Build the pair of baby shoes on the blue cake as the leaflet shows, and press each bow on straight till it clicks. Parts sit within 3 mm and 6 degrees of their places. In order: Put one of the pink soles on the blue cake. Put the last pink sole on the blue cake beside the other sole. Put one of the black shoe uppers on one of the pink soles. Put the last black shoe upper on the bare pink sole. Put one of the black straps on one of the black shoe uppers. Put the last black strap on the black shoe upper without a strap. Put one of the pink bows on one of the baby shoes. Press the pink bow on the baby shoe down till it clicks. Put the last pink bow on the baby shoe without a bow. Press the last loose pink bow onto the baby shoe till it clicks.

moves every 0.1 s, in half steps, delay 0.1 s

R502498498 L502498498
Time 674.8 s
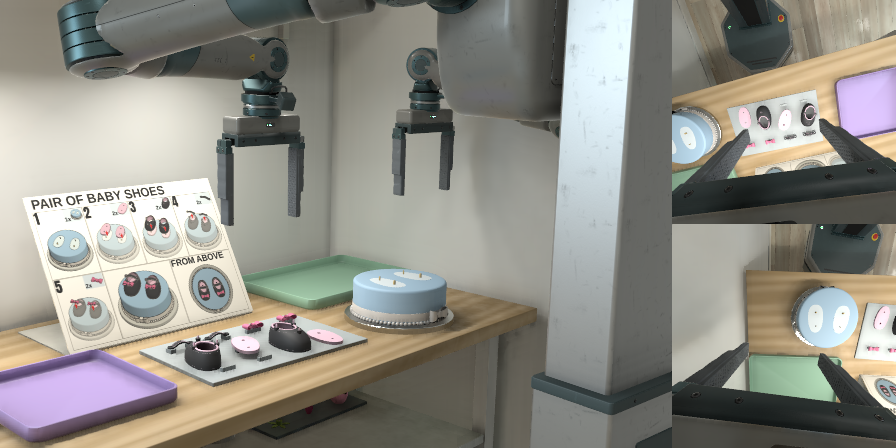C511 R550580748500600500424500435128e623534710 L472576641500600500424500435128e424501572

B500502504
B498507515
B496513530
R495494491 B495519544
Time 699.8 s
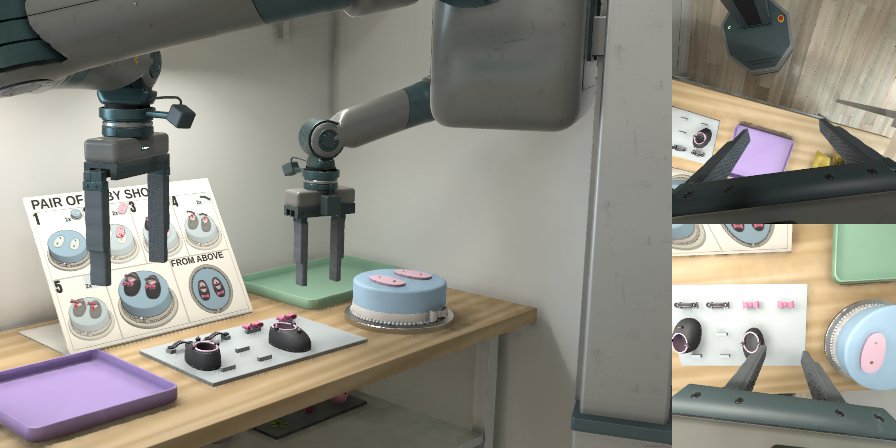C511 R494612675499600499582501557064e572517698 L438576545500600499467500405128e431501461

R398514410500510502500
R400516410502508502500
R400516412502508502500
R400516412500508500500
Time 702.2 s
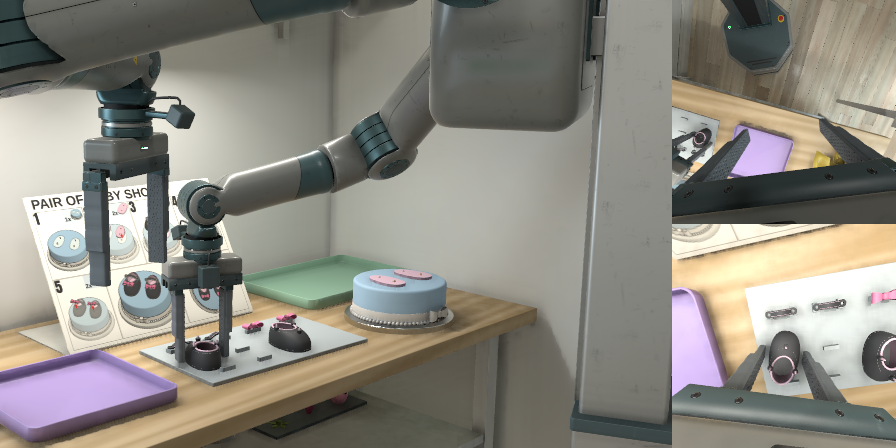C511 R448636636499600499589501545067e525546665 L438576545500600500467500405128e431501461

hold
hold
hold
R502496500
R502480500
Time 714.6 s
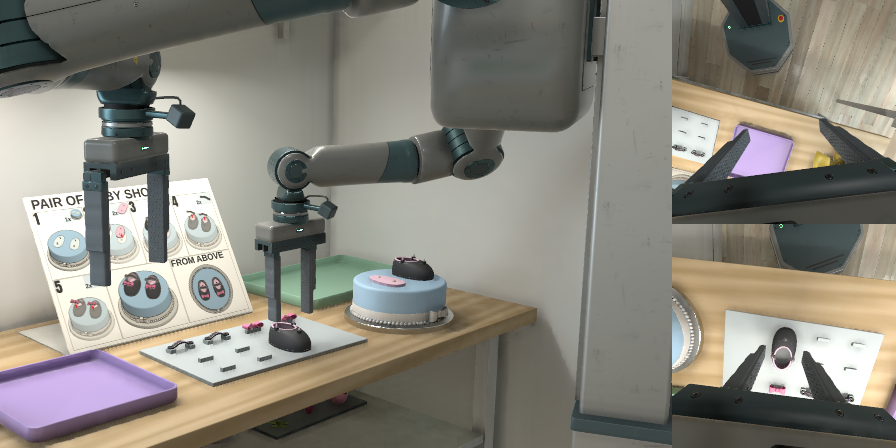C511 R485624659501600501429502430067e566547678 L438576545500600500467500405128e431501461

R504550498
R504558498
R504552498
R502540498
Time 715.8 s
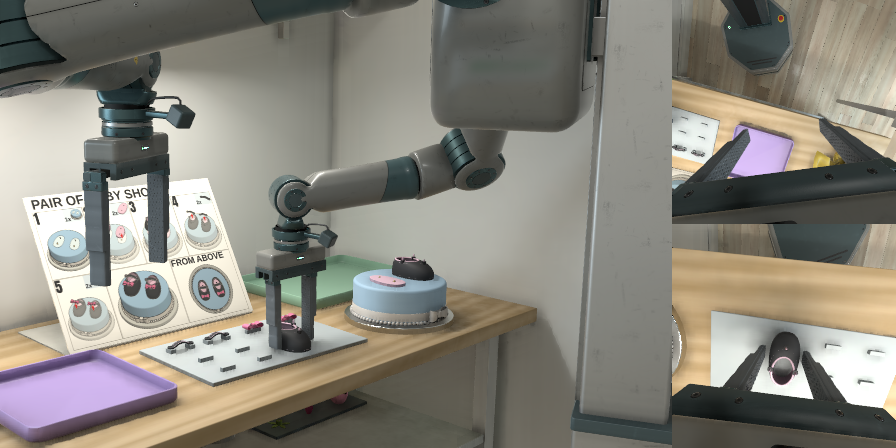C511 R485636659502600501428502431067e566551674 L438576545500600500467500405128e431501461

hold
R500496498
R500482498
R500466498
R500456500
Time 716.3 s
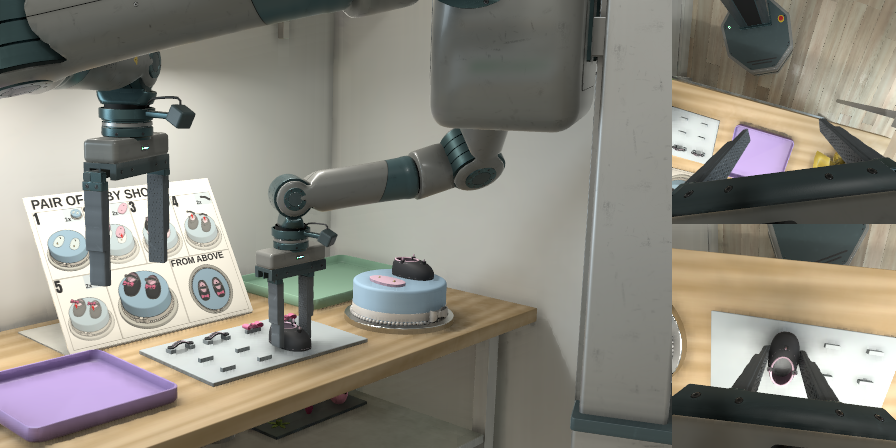C511 R485635659502600501428502431054e566551674 L438576545500600500467500405128e431501461

R502458500
R502470500
hold
hold
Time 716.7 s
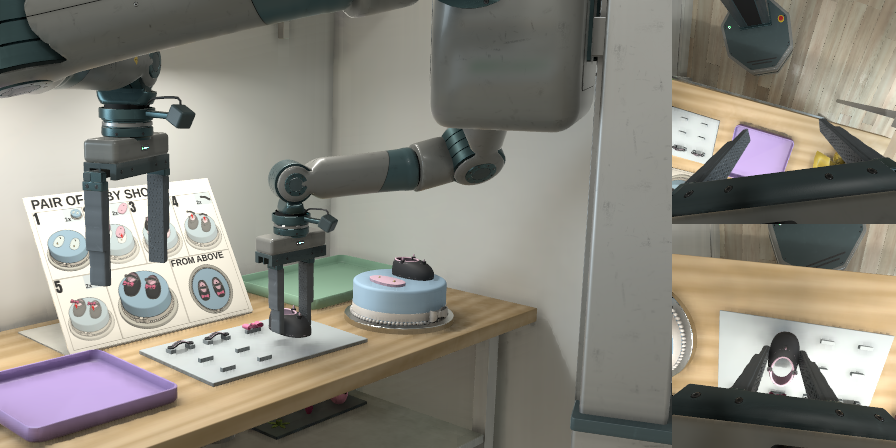C511 R485629659502600501428502431054e567549676 L438576545500600500467500405128e431501461

hold
hold
R509486507
R521474520498500500500
R542462541496500499500
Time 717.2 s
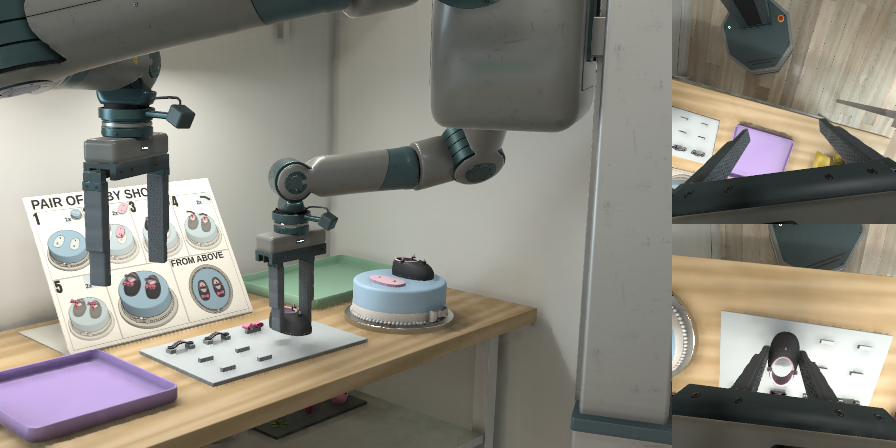C511 R485628660502600501428502431054e567549677 L438576545500600500467500405128e431501461

R562456561496500497500
R578454577493502495500
R587456584493502495500
R590460589493502493500
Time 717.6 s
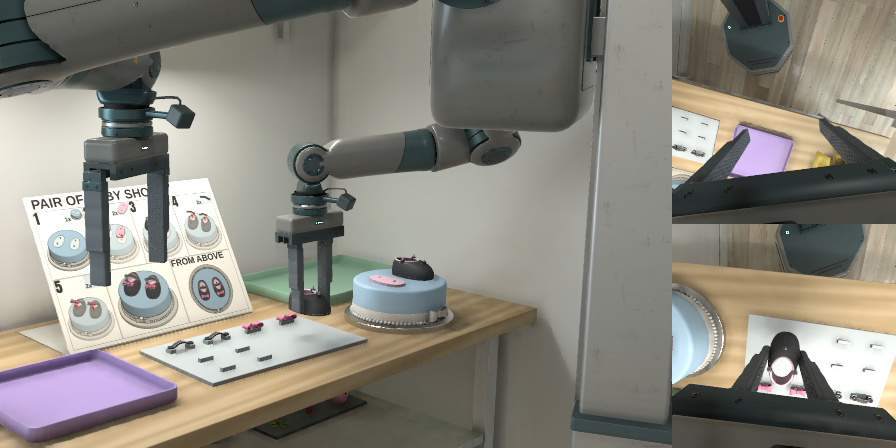C511 R495621670503600498428501431054e575541683 L438576545500600500467500405128e431501461

R588462590493502493500
R590466589493502493500
R590466591493502495500
R592470591493502495500
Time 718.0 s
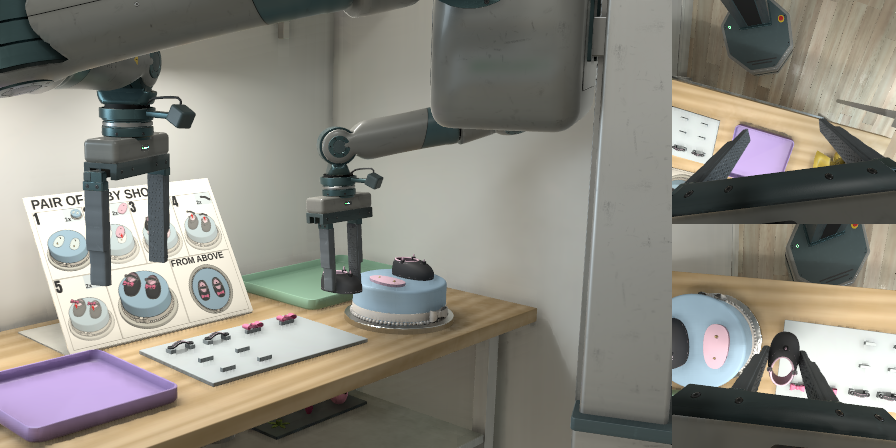C511 R510616685507600494427501432054e587528691 L438576545500600500467500405128e431501461

R590472589493502495500
R583480582493502493500
R572486573493502495500
R553496554
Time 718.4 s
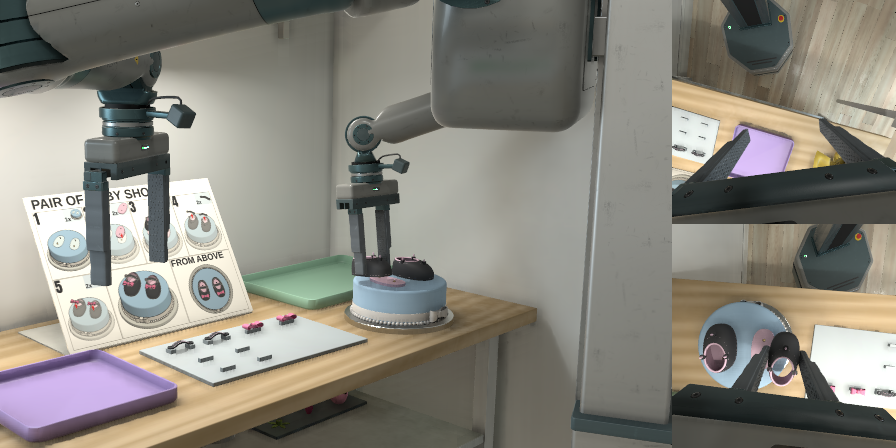C511 R524612700510599489426500432054e595513696 L438576545500600500467500405128e431501461

R537502536
R518504518500500498500
R511502505
hold
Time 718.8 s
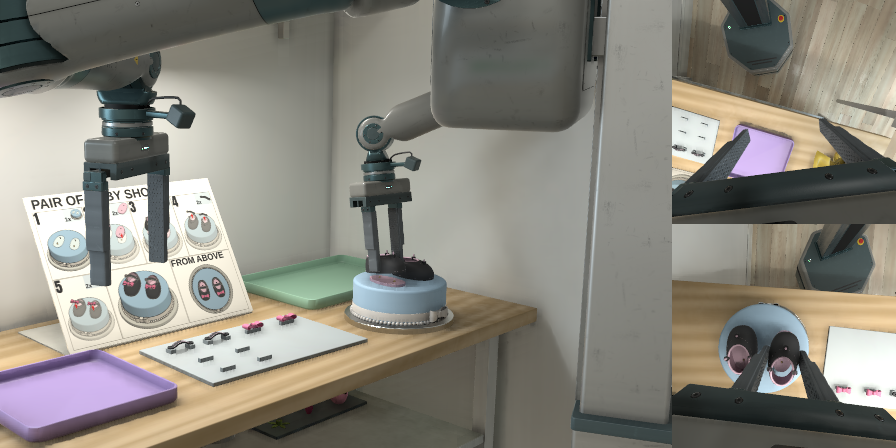C511 R530612707511599487426500433054e598508697 L438576545500600500467500405128e431501461

hold
hold
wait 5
R499500496
R499504496
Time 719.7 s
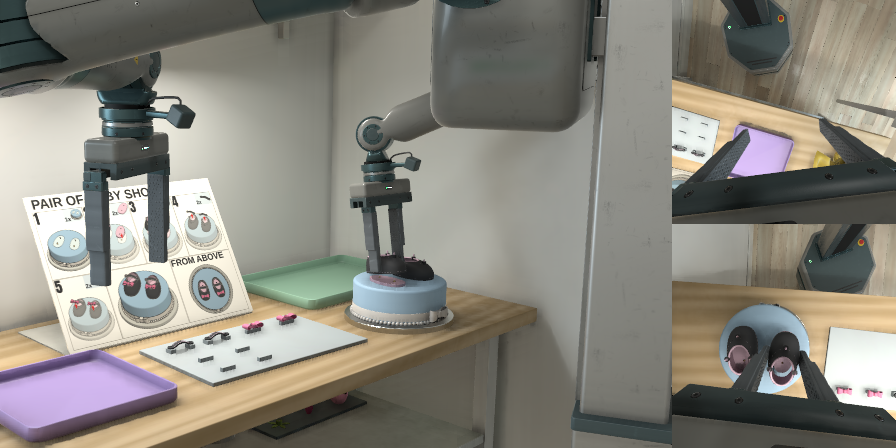C511 R530612707511599487426500433054e598509697 L438576545500600500467500405128e431501461

R501508496
R501508496
R501508496
R503508496502502502500
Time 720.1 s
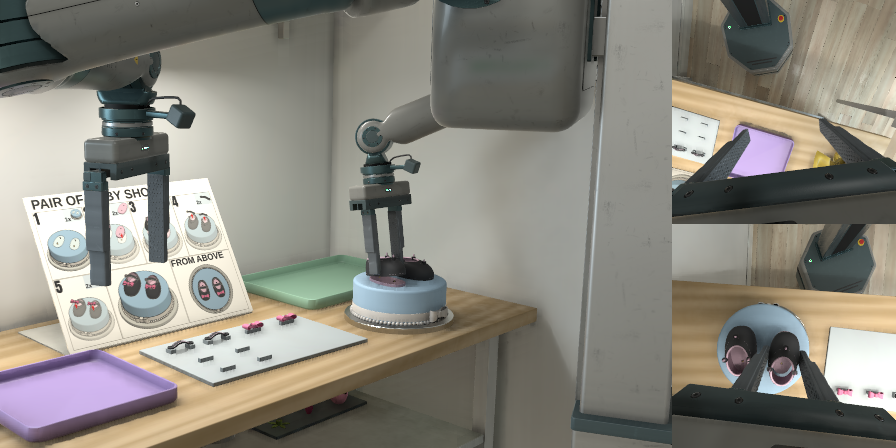C511 R530614706511599487426500433054e597510697 L438576545500600500467500405128e431501461

R505506495505502505500
R507504493509500509500
R507502493511500511500
R507504491511500511500
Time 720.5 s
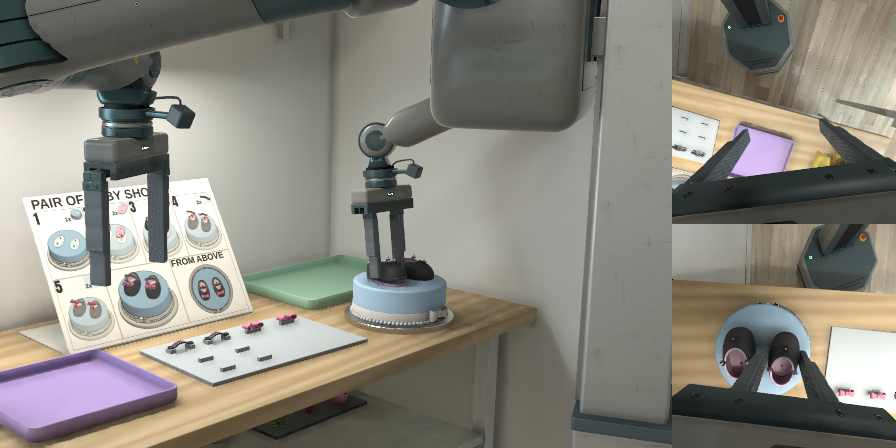C511 R531616706509599489426500433054e599509697 L438576545500600500467500405128e431501461

R505504491511500511500
R503504496511500511500
R501504496509500509500
R501506496507500507500
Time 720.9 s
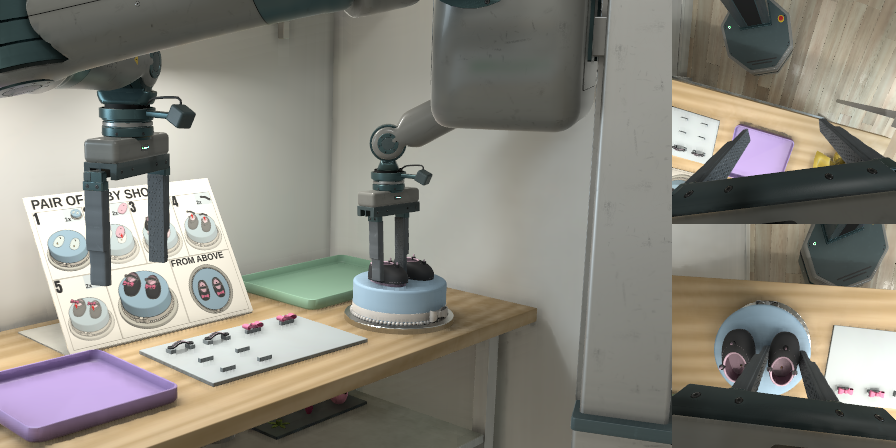C511 R531617705503600497426500433054e602505697 L438576545500600500467500405128e431501461

R502504498505500505500
R500504500
hold
hold
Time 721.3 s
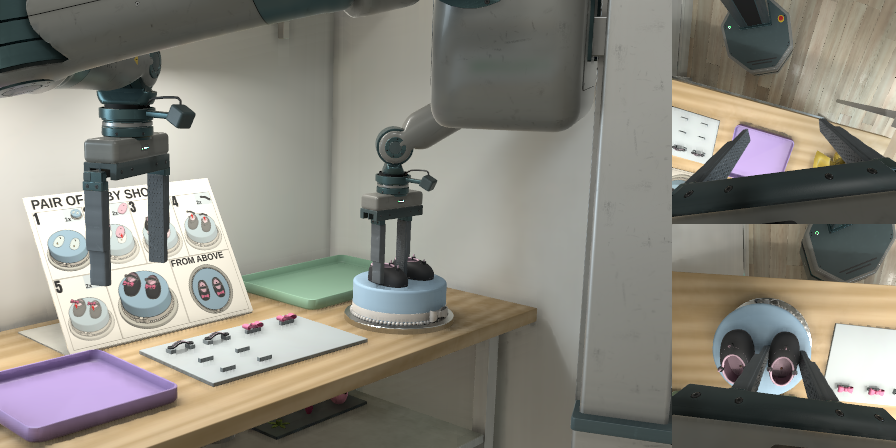C511 R531618705500600500426500433054e603503697 L438576545500600500467500405128e431501461

hold
R502500498500500500515
R502500498500500500512
hold
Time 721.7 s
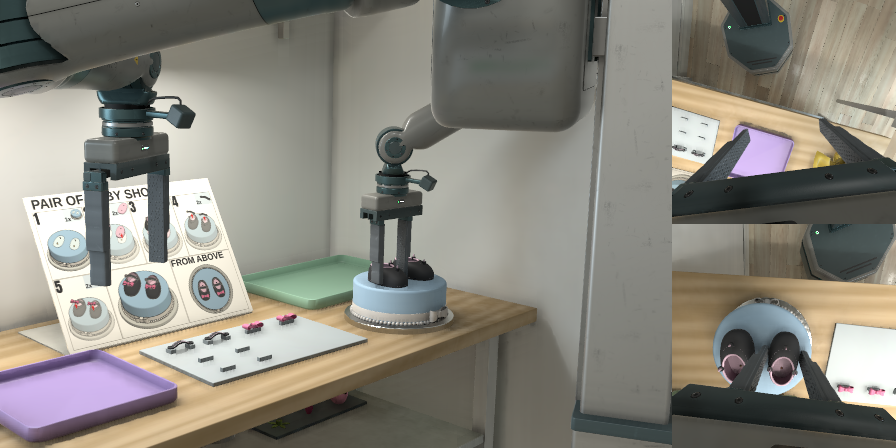C511 R531618705500600500426500433069e603504697 L438576545500600500467500405128e431501461

hold
hold
hold
R502476498
R500454498
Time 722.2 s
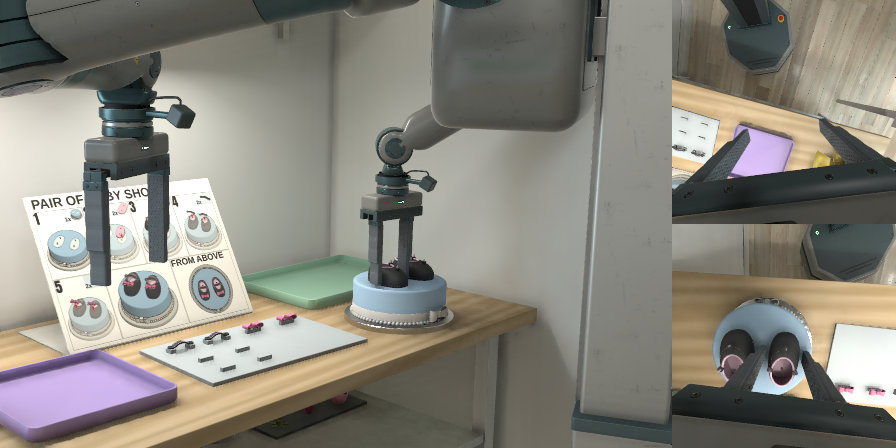C511 R531618705500600500426500433066e603504697 L438576545500600500467500405128e431501461

R494416497500498500500
R487394490500494500503
R462390475500482500500
R438404458500468500490
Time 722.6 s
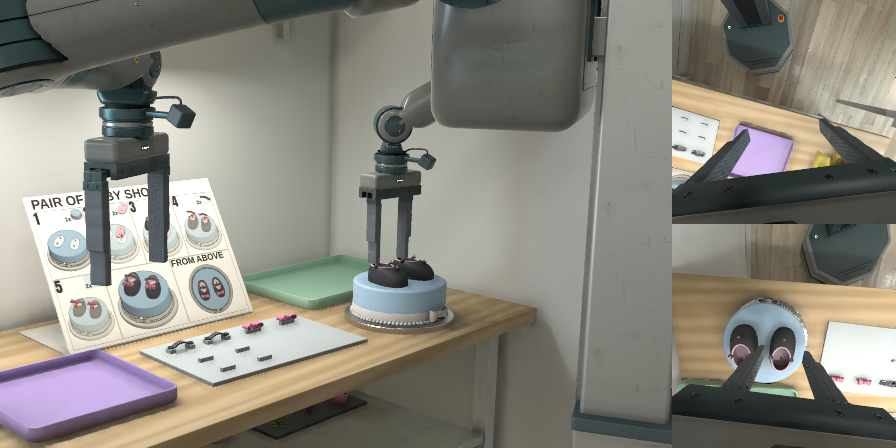C511 R530605705500600500427500432069e602493700 L438576545500600499467500405128e431501461

R416434446500458500500
R404462442498452500494
R398488441498452498500
R395504439498450498494
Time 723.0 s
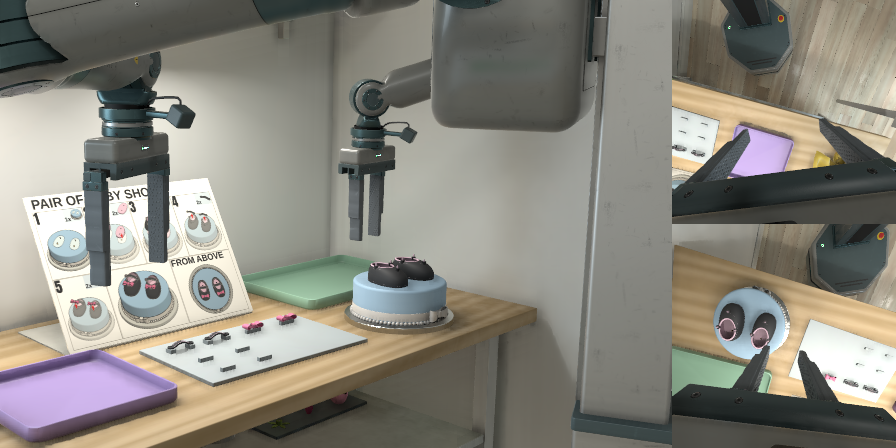C511 R516594697500600500445500417053e599498700 L438576545500600500467500405128e431501461

R395512437500450500500
R395518437500450500493
R397524435500450500500
R397528437500450500494
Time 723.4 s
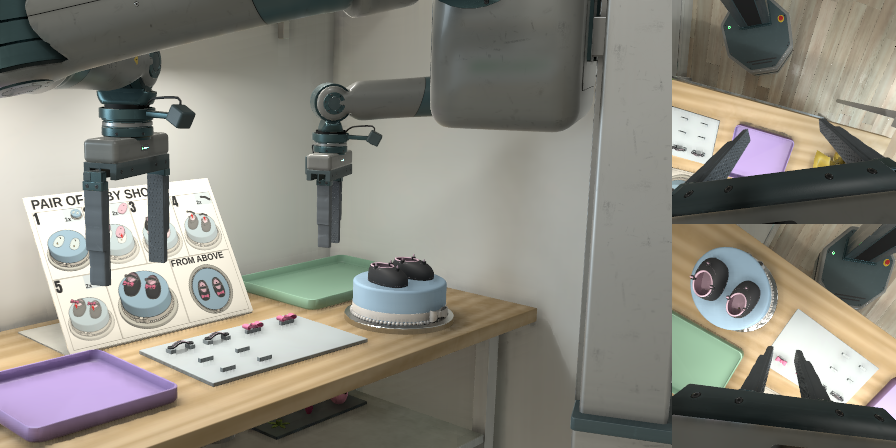C511 R499597687501600499471499404040e585519695 L438576545500600499467500405128e431501461

R397532437500450500500
R397536439500450502494
R397540439500450502500
R397542437500450502496
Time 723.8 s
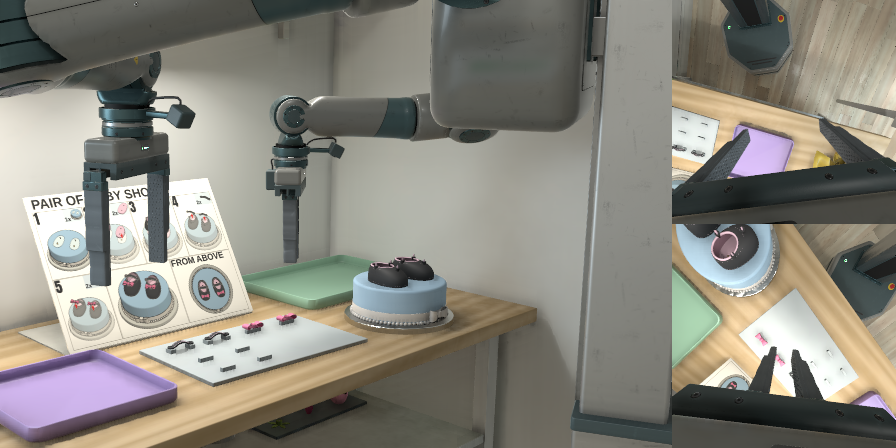C511 R481603677501600498500498400028e567532690 L438576545500600499467500405128e431501461

R397544439500450502500
R397546439500450502500
R397550439500450500500
R399554438500450500500
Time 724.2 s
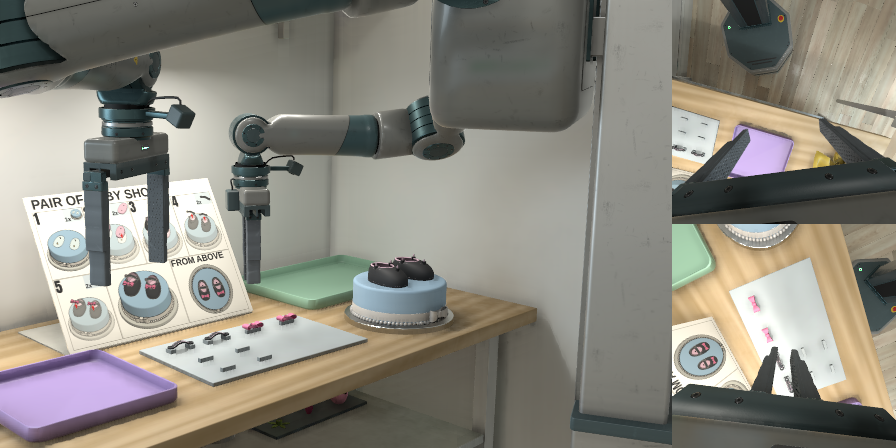C511 R464611667502600498529498404024e550539682 L438576545500600499467500405128e431501461

R399558438500450502500
R400560440500450502500
R404558442498454502500
R415556448498458502500
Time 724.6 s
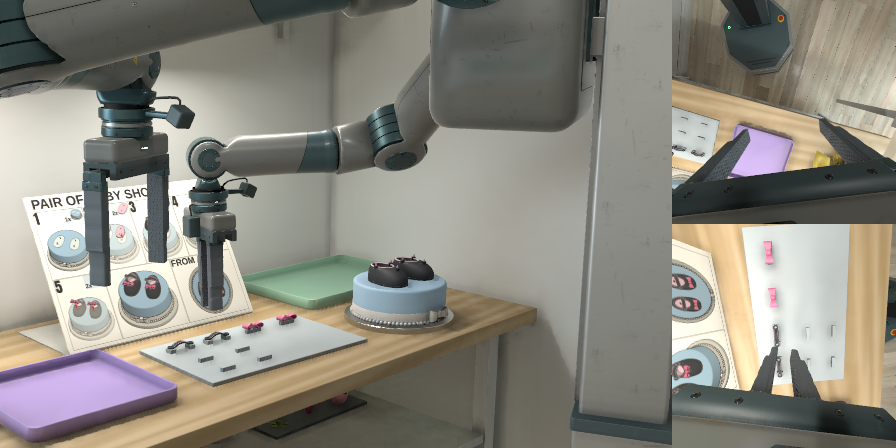C511 R447621657503600498555497417024e531543672 L438576545500600500467500405128e431501461

R437548462500470502500
R460538475500480502500
R480520486500490502500
hold
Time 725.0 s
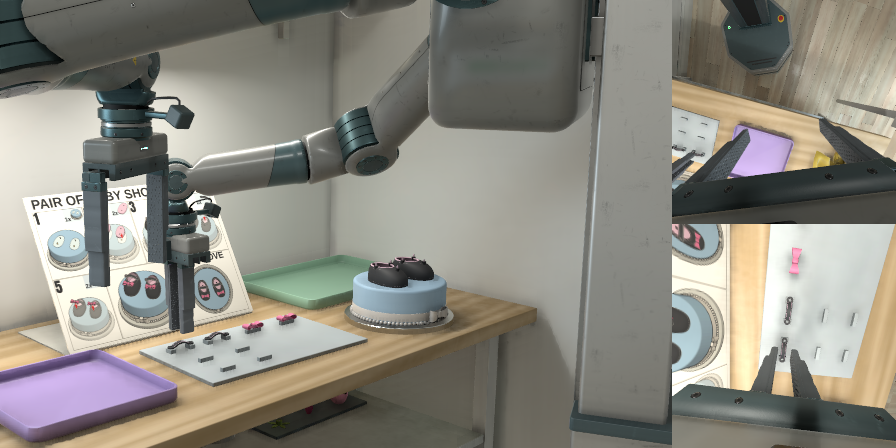C511 R436629650503600498569496427024e518544662 L438576545500600500467500405128e431501461

hold
R502500500
hold
hold
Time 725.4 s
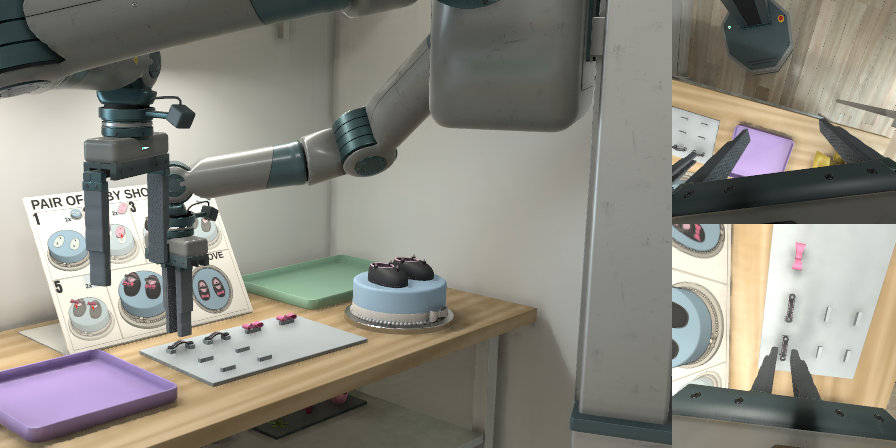C511 R436630650502600498570497428024e517544660 L438576545500600500467500405128e431501461

R504508499502500502500
R504516499
R506520499
R502518500
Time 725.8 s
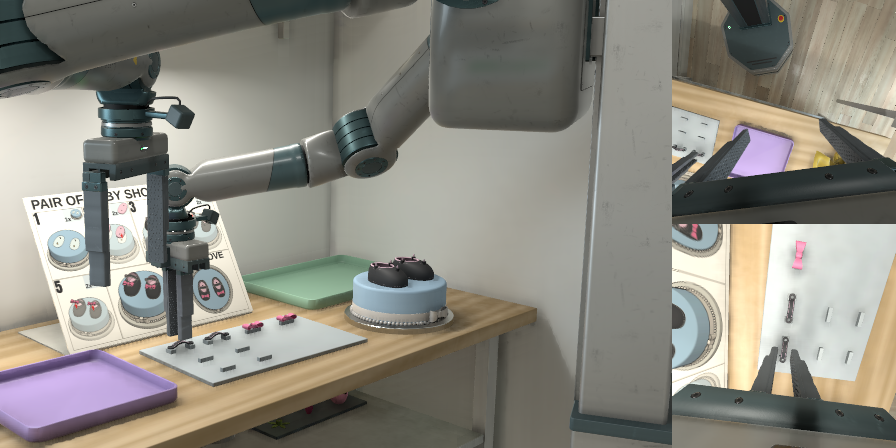C511 R436632650502600499570498428024e517545660 L438576545500600500467500405128e431501461

R502514500
R502510500
hold
hold
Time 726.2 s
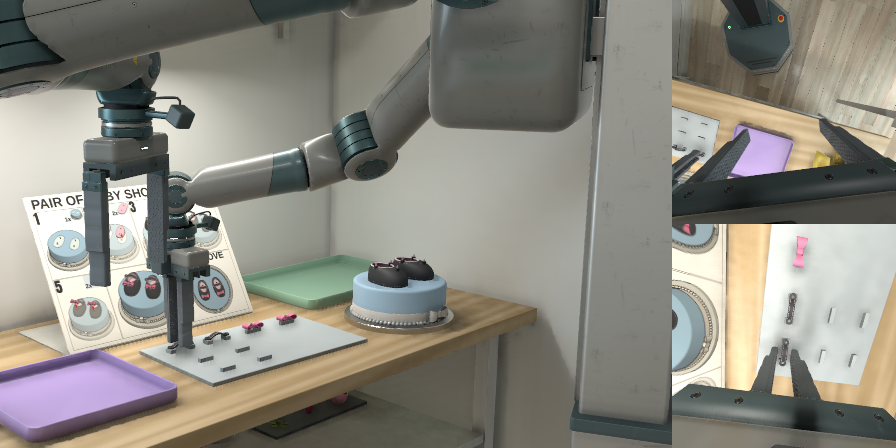C511 R436635650502600499570498428024e517545659 L438576545500600500467500405128e431501461

hold
R502498500500500500484
hold
hold
hold
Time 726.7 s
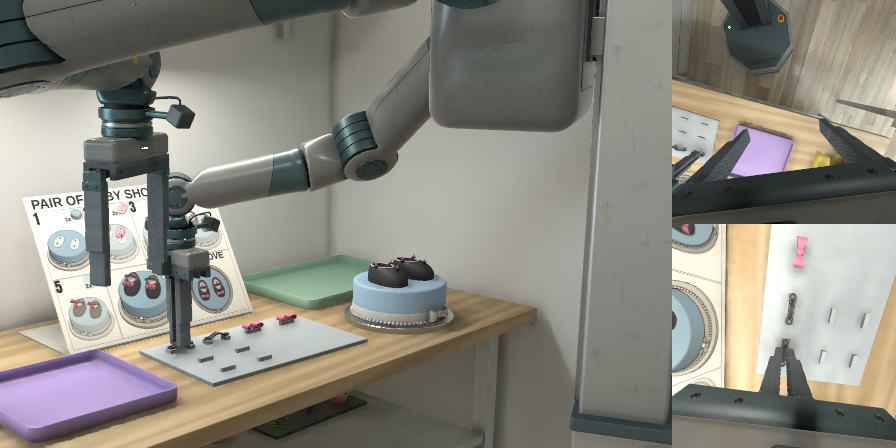C511 R436635650502600499570498428010e517546659 L438576545500600500467500405128e431501461

R502488498
R502468498500500500497
R502454500
R502450500
R504460499
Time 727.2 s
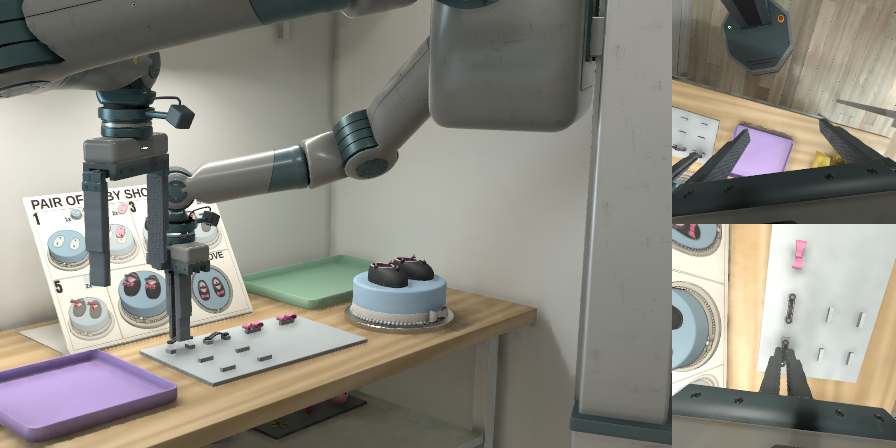C511 R436631650502600499570498428010e518545660 L438576545500600500467500405128e431501461

hold
hold
R502496498
hold
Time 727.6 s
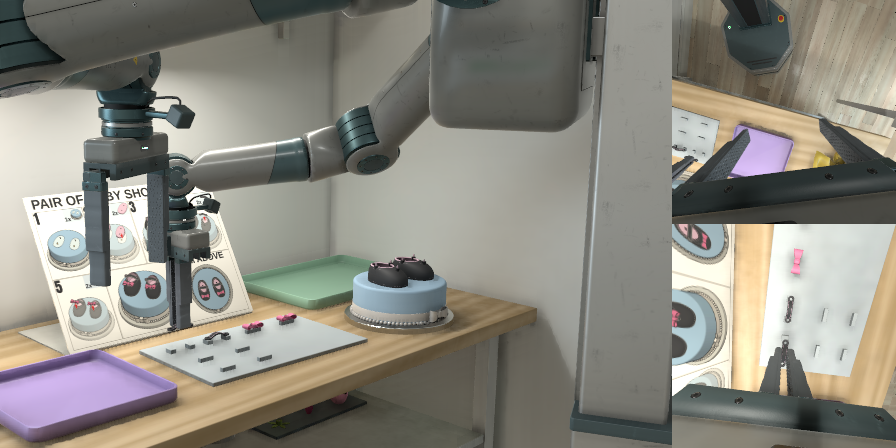C511 R436626650502600499570498428010e518543662 L438576545500600500467500405128e431501461

hold
R515486506
R530474516
R561462537
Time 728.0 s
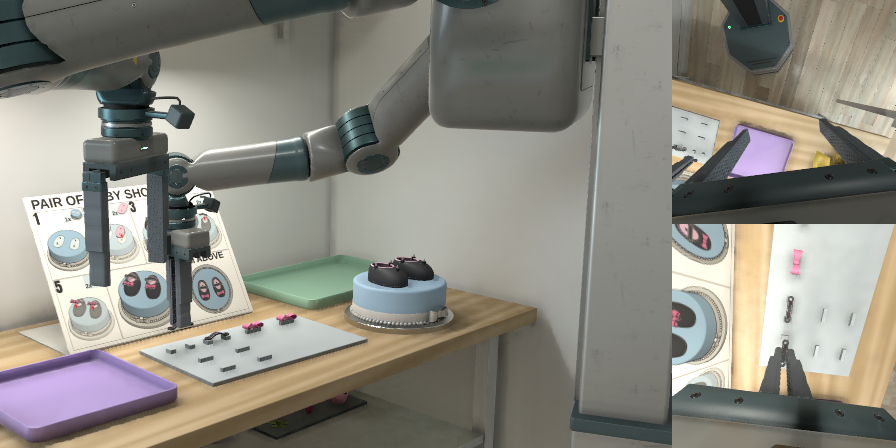C511 R437625650502600499570498428010e518543662 L438576545500600500467500405128e431501461

R588456553e582480570
R609456565
R618460570
R620464571498500500500
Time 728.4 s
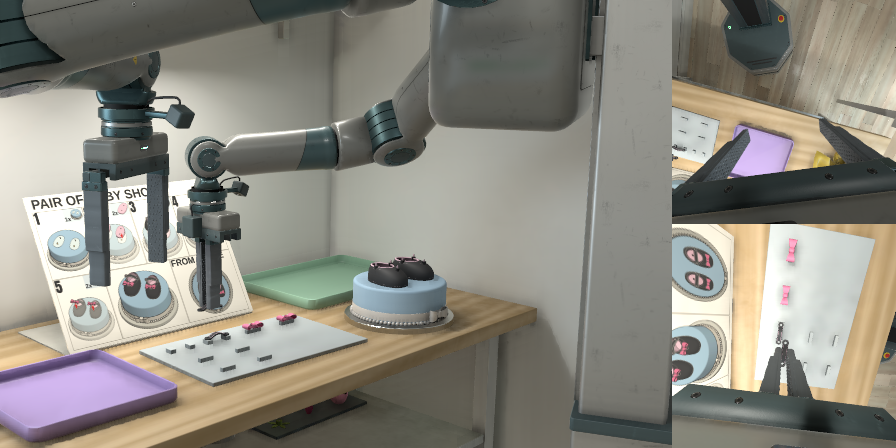C511 R451619659502600499570498428010e531541673 L438576545500600500467500405128e431501461

R620468573
R620468573498502500500
R618470572
R620470573
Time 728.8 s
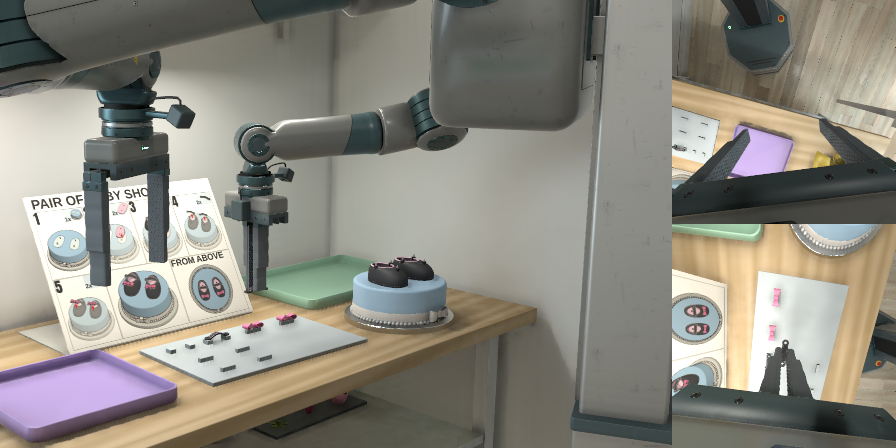C511 R470614672501600499569498428010e551535685 L438576545500600500467500405128e431501461

R620474573
R623474575500500500500
R623476575
R622476573
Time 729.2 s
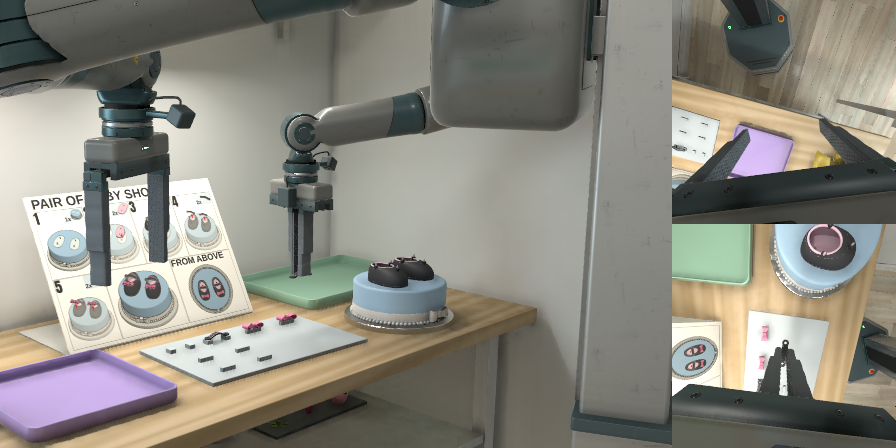C511 R490609684501600498569498428010e570525694 L438576545500600500467500405128e431501461

R622478573
R622482571
R622484571500502500500
R614488568
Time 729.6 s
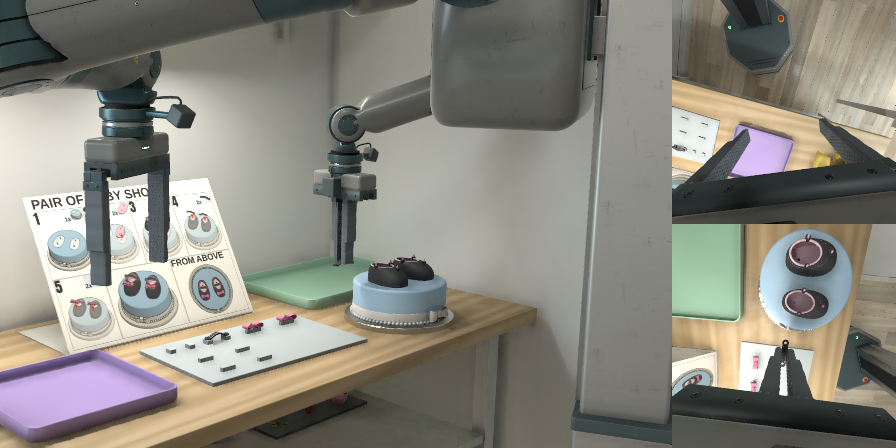C511 R511606697500600498569499428010e588509699 L438576545500600500467500405128e431501461

R601492562
R575498547
R552504532
R528504515
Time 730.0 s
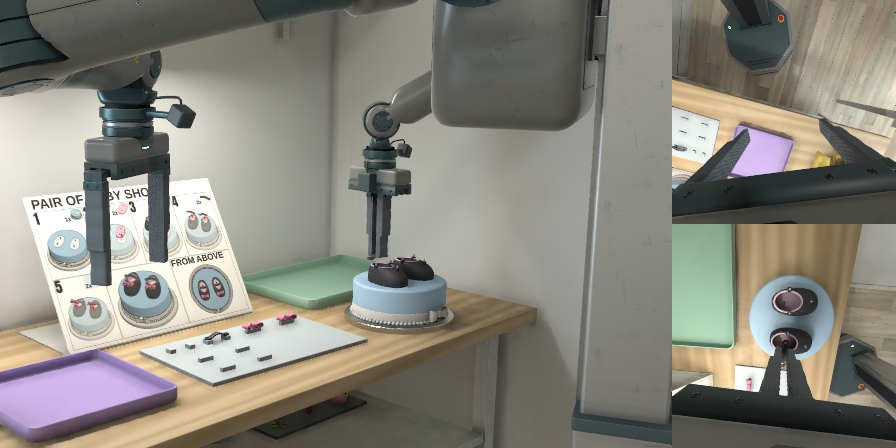C511 R526606707500600498568499427010e597493701 L438576545500600500467500405128e431501461

hold
hold
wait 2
R502500498
R500504498
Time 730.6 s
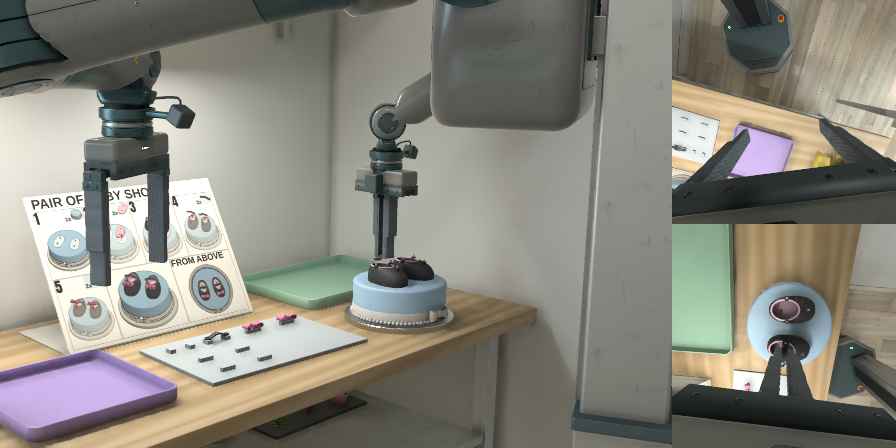C511 R529607708500600498568498427010e598490701 L438576545500600500467500405128e431501461

R500506498
R500508498
R500506498
R502506498
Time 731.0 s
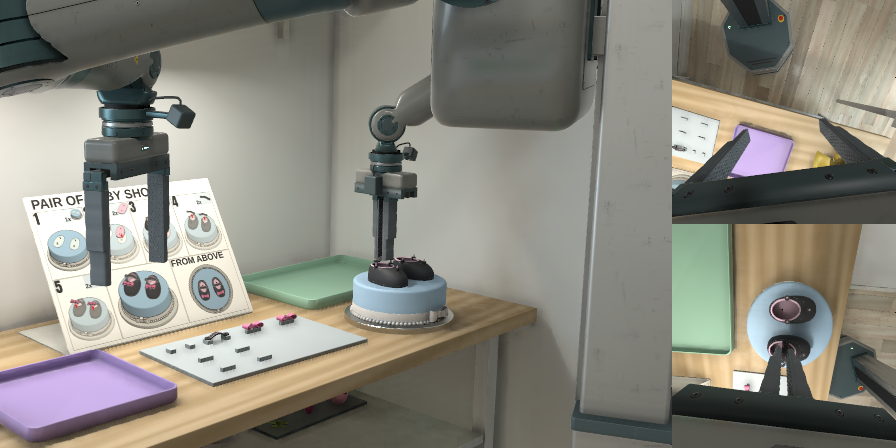C511 R529608709500600498568498427010e598492701 L438576545500600500467500405128e431501461

R502506498
hold
R501502496
hold
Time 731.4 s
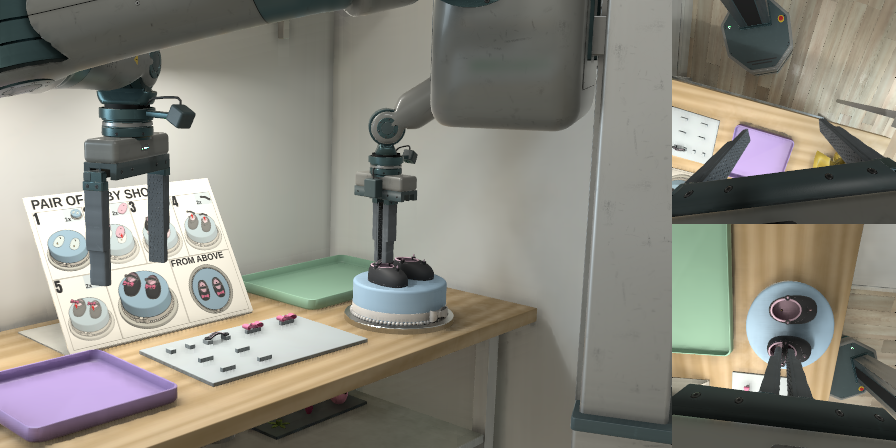C511 R529609709500600498568498427010e598493701 L438576545500600500467500405128e431501461

hold
hold
R502498498500500500512
hold
hold
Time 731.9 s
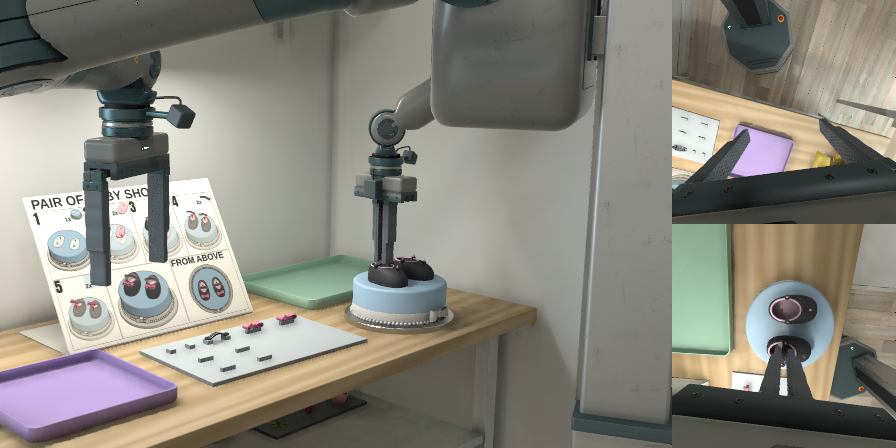C511 R529609708500600498568498427021e598493701 L438576545500600500467500405128e431501461

hold
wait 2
R497482494
R489468489
R460464475
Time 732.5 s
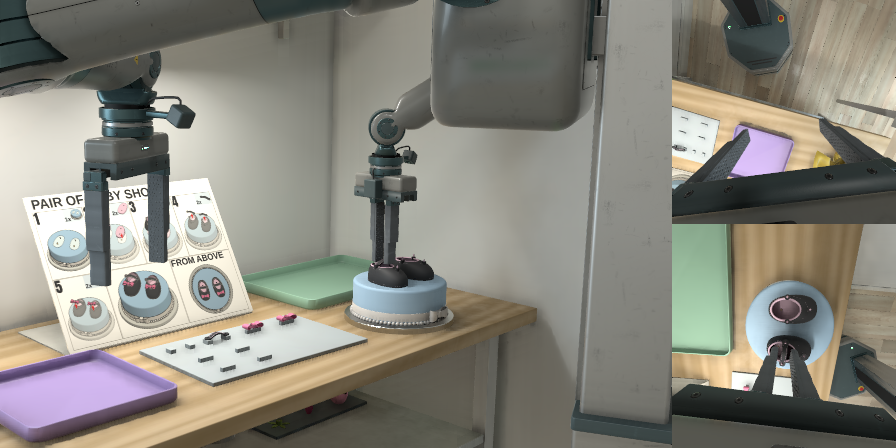C511 R528608708500600498568498427022e598493701 L438576545500600500467500405128e431501461

R432476458
R404492444500498500500
R389506434
R382518430
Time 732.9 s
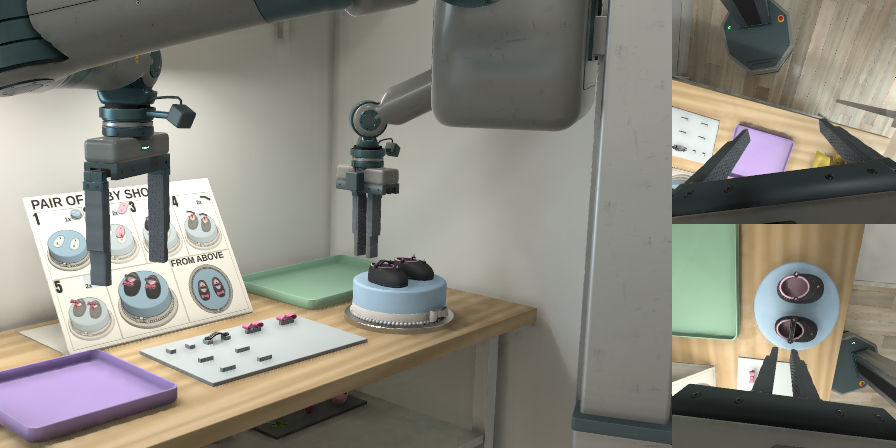C511 R517605702501600498569498427022e594498701 L438576545500600500467500405128e431501461

R380524431
R380530431502500500500
R380532431502500500504
R382534428
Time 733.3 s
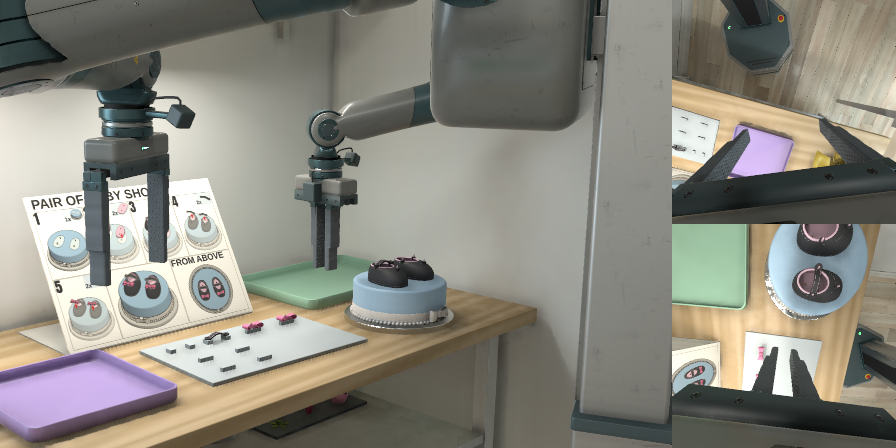C511 R497610691501600498569498428022e581517697 L438576545500600499467500405128e431501461

R382536428
R382540428502498502497
R382542430
R384544432
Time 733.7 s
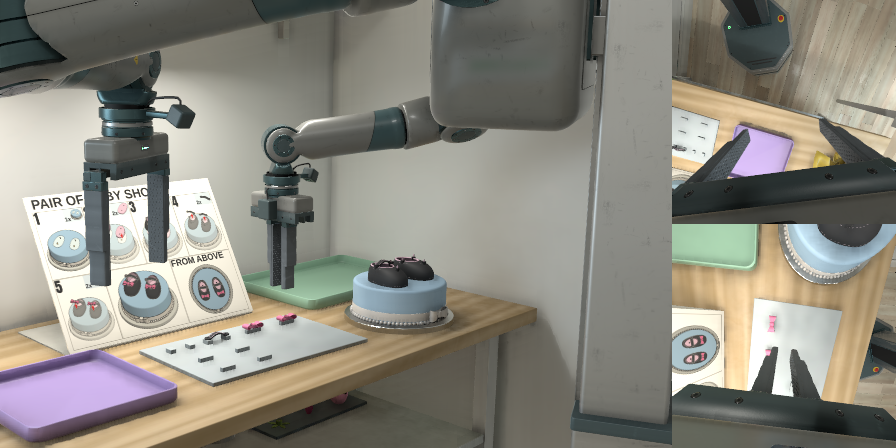C511 R477616679501600498569498428023e562532689 L438576545500600499467500405128e431501461

R387546434
R395546437
R408546445
R432540458
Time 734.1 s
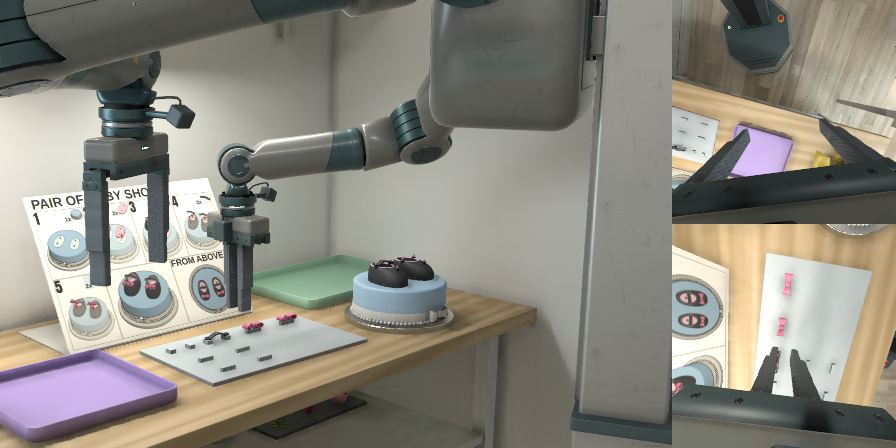C511 R458625668501600498570498428023e543541679 L438576545500600500467500405128e431501461

R456532473
R480518484
hold
hold
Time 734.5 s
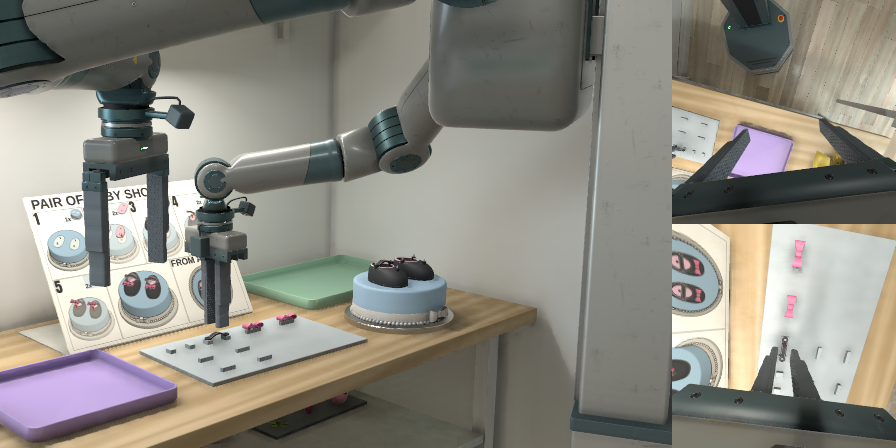C511 R450630664501600499570498428023e533544671 L438576545500600500467500405128e431501461

R502498500500500500500
hold
R500498500
hold
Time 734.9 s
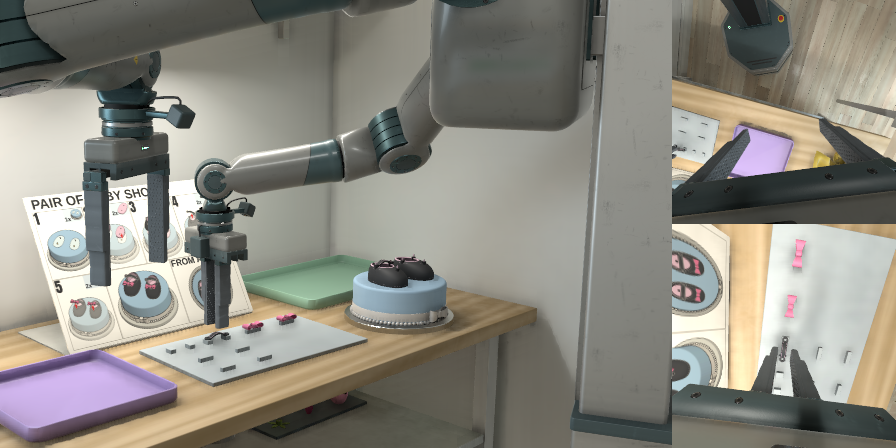C511 R450630664501600499570498428023e533544671 L438576545500600500467500405128e431501461

hold
R502502498508500497500
R504504498512500496500
R501510496512498496500
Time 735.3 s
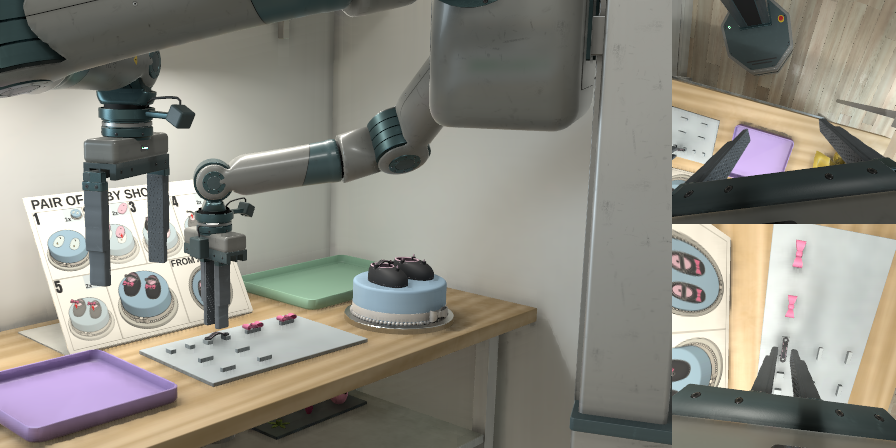C511 R450630664502600501570499428023e533544671 L438576545500600500467500405128e431501461

R502512498
R502516498
R504516499
R504514501
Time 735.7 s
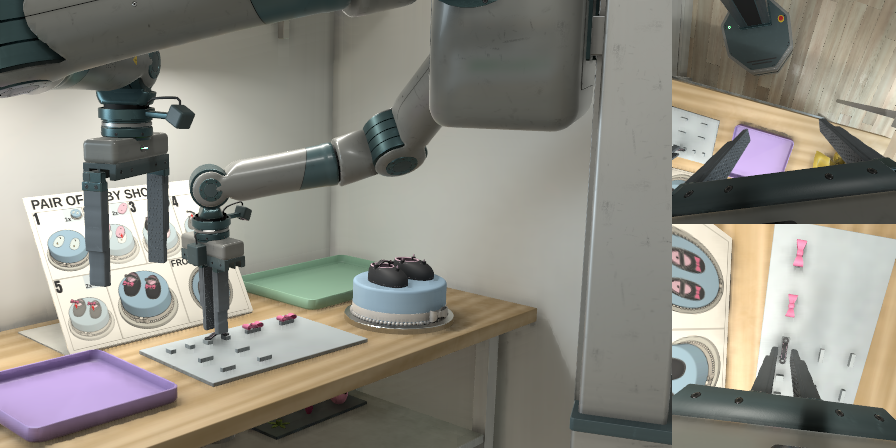C511 R450633664503600504570501429023e531545669 L438576545500600500467500405128e431501461

R502510502
hold
hold
hold
